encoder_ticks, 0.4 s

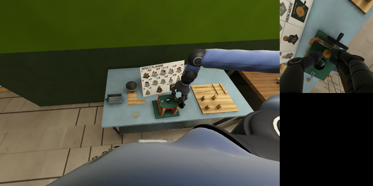R joints 71 71 -91 133 -80 -18 -52, 471 -388 181, 0 0 -100, -92 -40 0, 20, tips 0 -22 176, 15 21 178, -15 21 178. Torso joints 919. Base. Camera 124 -23 887, 53 -11 -84, -20 -98 0
2861,2855,1007,3565,1134,1846,1451,20,0,-22,176,15,21,178,-15,21,178,919,0,0,2048

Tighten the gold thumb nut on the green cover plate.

2884,2857,983,3570,1142,1847,953,16,0,-20,176,15,19,178,-15,18,178,916,0,0,2048
